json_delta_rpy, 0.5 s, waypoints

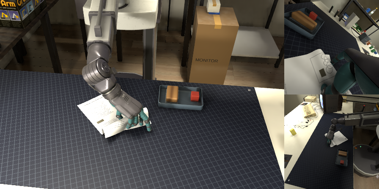R 649 176 14, 0 -1 -100, 24 97 -1, 76, tips 16 10 121, 21 83 123, 4 119 119, -11 49 116, -24 50 105. Camera 1291 281 725, -74 -8 -67, -11 99 0

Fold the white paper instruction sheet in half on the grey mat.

{"arm": {"position": {"x": -0.6, "y": -0.8, "z": -3.7}, "rotation": {"roll": -0.3, "pitch": 0.0, "yaw": 0.0}, "grip": 0.93, "thumb": {"thumb_x": -5.0, "thumb_y": -10.7, "thumb_z": 1.0}, "index": {"index_x": 0.2, "index_y": 0.4, "index_z": 0.0}, "ring": {"ring_x": 0.3, "ring_y": 21.7, "ring_z": 6.3}, "little": {"little_x": -1.4, "little_y": 22.5, "little_z": 2.6}}}
